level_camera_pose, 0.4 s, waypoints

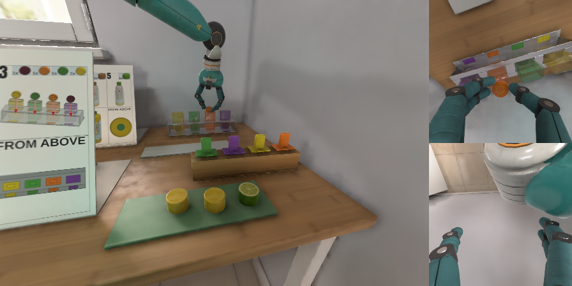R 218 -214 -315, 22 97 5, -21 -1 98, 126, tips 0 -75 146, 12 74 147, -12 74 147. L -22 103 604, -8 94 33, -99 -13 12, 27, tips 0 23 146, 12 -17 146, -12 -25 147. Base. Head 52 24. Camera 217, 0 41 91, 100 0 0
R554447171522597505479499598126t500500500i500500500m500500500 L495526401492594533401487512027t500500500i500500500m500500500 B500500500 E500500

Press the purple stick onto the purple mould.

L499519374499597524417487554048t500510500i500486501m500492500
